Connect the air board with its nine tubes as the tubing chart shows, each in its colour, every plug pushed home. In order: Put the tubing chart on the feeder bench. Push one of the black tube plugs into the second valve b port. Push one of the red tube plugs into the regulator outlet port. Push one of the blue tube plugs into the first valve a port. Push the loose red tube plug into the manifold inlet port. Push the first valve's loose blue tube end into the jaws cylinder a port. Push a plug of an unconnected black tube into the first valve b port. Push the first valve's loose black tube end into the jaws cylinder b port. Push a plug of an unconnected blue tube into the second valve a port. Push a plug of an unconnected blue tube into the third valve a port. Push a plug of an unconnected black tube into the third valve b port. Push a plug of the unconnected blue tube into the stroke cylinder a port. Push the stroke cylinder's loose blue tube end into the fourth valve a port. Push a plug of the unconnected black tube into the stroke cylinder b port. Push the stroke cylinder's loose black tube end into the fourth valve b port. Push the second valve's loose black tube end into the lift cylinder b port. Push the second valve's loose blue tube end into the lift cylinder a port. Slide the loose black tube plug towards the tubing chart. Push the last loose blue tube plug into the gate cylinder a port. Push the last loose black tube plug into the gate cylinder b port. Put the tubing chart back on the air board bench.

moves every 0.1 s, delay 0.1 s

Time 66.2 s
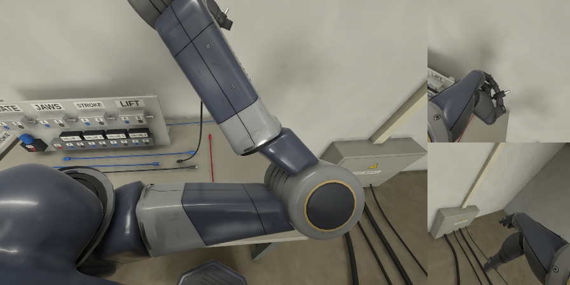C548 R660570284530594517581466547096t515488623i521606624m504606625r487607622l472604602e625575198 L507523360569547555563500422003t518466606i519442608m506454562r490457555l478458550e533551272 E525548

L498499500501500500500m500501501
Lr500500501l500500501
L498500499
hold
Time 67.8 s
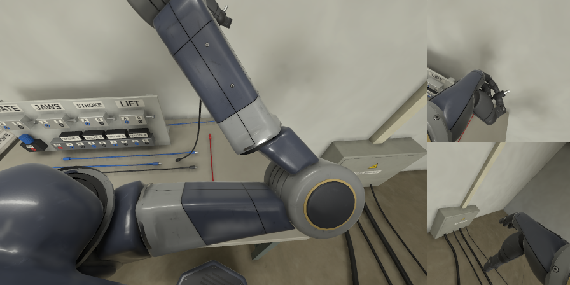C548 R660570284530594517581466547096t515488623i521606624m504606625r487607622l472604602e625575198 L507523360569547556563500422002t518466606i518442608m506455563r490457556l478458551e533550273 E525548

hold
hold
hold
L495490489502497498500
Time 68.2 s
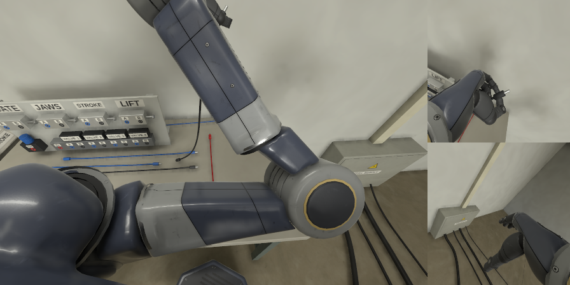C548 R660570284530594517581466547096t515488623i521606624m504606625r487607622l472604602e625575198 L507523360569547556563500422002t518466606i518442608m506455563r490457556l478458551e533550273 E525548

L492479478504494495500
L489471470506493493500
L486467466508491493500t501489495i503512492
L481468467507488493500t501487493i503514490e501503497
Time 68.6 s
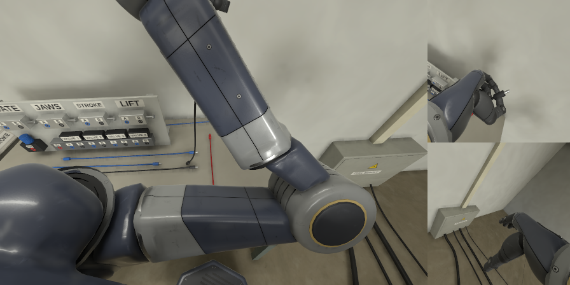C548 R660570284530594517581466547096t515488623i521606624m504606625r487607622l472604602e625575198 L503513351566537565570501429002t518466606i518442608m506455563r490457556l478458551e533550269 E525548

L477473472506486494500t502485492i504516489e500506508
L471485483503484496500t502483491i504518488
L466497495499483497500t502481489i504519486
L463507506496482499500t502480489i504520486
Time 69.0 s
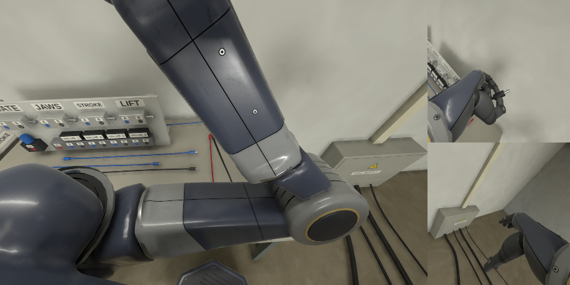C548 R660570285530594517581466547096t515488623i521606624m504606625r487607622l472604602e625575198 L492503341552527581584499446002t518466605i519443607m506455563r490457556l478458551e533551271 E525548

L461515513494482501500t502481490i504518487
L462521518492483502500t502486493i503515491m500499499r500500499l501500499
L463525521492484502500t501490496i502511494m500499498r500499498l500499499
L462526522492484502500t501492497i502510495m500499499r500500499l500500499e492512524
